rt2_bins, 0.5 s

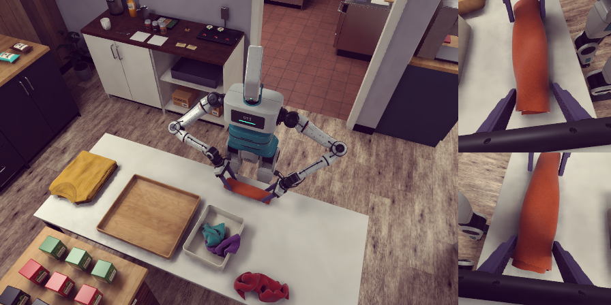R 346 -17 29, 13 54 -83, 99 -1 14, 77. L 355 205 29, 11 -55 -83, -99 1 -14, 77. Base. Camera 1416 381 1721, -59 -23 -77, -36 93 -1

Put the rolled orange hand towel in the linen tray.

0 128 128 127 128 128 128 117 128 128 127 128 128 128 115 128 128 128
